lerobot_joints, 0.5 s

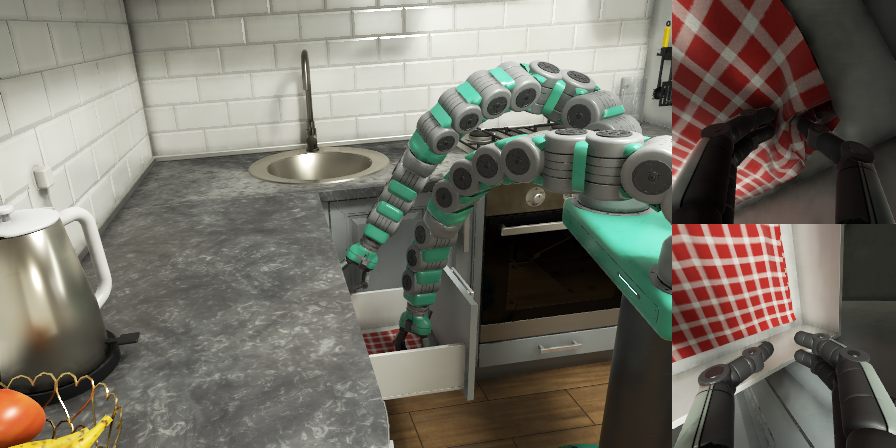R joints 48 21 -36 19 128 6 -101, 744 -283 593, 52 11 -85, 85 7 52, 22, tips 0 -20 146, 12 19 146, -12 19 147. L joints -34 31 -6 15 161 -9 -154, 554 -176 425, 13 7 -99, -81 59 -6, 24, tips 0 23 145, 12 -18 147, -12 -18 147. Camera 598 1085 1324, 11 -93 -36, -99 -9 -6
{"right_j1.pos": 47.6, "right_j2.pos": 21.5, "right_j3.pos": -36.1, "right_j4.pos": 19.4, "right_j5.pos": 127.6, "right_j6.pos": 6.3, "right_j7.pos": -101.0, "right_grip.pos": 18, "right_thumb_x.pos": 0.0, "right_thumb_y.pos": -20.3, "right_thumb_z.pos": 145.9, "right_index_x.pos": 11.5, "right_index_y.pos": 19.3, "right_index_z.pos": 146.4, "right_middle_x.pos": -11.5, "right_middle_y.pos": 19.1, "right_middle_z.pos": 146.7, "left_j1.pos": -33.7, "left_j2.pos": 30.6, "left_j3.pos": -6.0, "left_j4.pos": 15.0, "left_j5.pos": 161.2, "left_j6.pos": -9.1, "left_j7.pos": -153.7, "left_grip.pos": 19, "left_thumb_x.pos": 0.0, "left_thumb_y.pos": 23.1, "left_thumb_z.pos": 145.1, "left_index_x.pos": 11.5, "left_index_y.pos": -17.7, "left_index_z.pos": 146.6, "left_middle_x.pos": -11.5, "left_middle_y.pos": -17.9, "left_middle_z.pos": 146.5}

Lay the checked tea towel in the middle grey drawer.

{"right_j1.pos": 47.6, "right_j2.pos": 21.5, "right_j3.pos": -36.1, "right_j4.pos": 19.4, "right_j5.pos": 127.6, "right_j6.pos": 6.2, "right_j7.pos": -101.0, "right_grip.pos": 18, "right_thumb_x.pos": 0.0, "right_thumb_y.pos": -20.2, "right_thumb_z.pos": 146.0, "right_index_x.pos": 11.5, "right_index_y.pos": 19.8, "right_index_z.pos": 146.3, "right_middle_x.pos": -11.5, "right_middle_y.pos": 19.7, "right_middle_z.pos": 146.8, "left_j1.pos": -35.1, "left_j2.pos": 30.5, "left_j3.pos": -5.0, "left_j4.pos": 15.7, "left_j5.pos": 156.2, "left_j6.pos": -7.5, "left_j7.pos": -149.0, "left_grip.pos": 7, "left_thumb_x.pos": 0.0, "left_thumb_y.pos": 17.1, "left_thumb_z.pos": 146.0, "left_index_x.pos": 11.5, "left_index_y.pos": -8.8, "left_index_z.pos": 146.7, "left_middle_x.pos": -11.5, "left_middle_y.pos": -8.8, "left_middle_z.pos": 146.6}
